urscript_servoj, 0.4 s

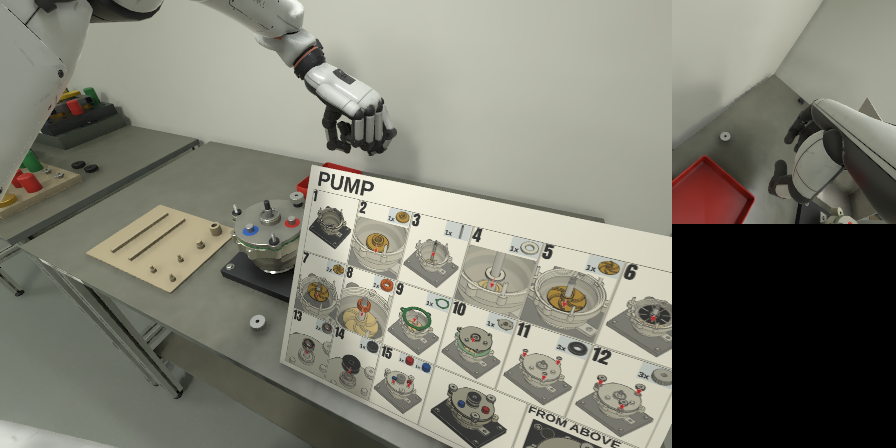R joints -1 53 56 -71 101 80, 756 -136 1007, -3 -5 -100, -20 -98 6, 20, tips 24 38 154, 24 96 157, 9 62 105, -14 57 94, -31 55 85. Torso joints 586. Camera 136 -216 1321, 76 17 -63, 18 -98 -5
servoj([-0.0162, 0.9269, 0.9731, -1.2314, 1.7713, 1.3876])
rq_move(218)
set_thumb([0.024, 0.038, 0.154])
set_index([0.024, 0.096, 0.157])
set_middle([0.009, 0.062, 0.105])
set_ring([-0.014, 0.057, 0.094])
set_little([-0.031, 0.055, 0.085])
set_torso([0.586])

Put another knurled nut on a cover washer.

servoj([0.0317, 0.9460, 0.9935, -1.1714, 1.4525, 1.3208])
rq_move(217)
set_index([0.023, 0.096, 0.157])
set_little([-0.030, 0.055, 0.084])
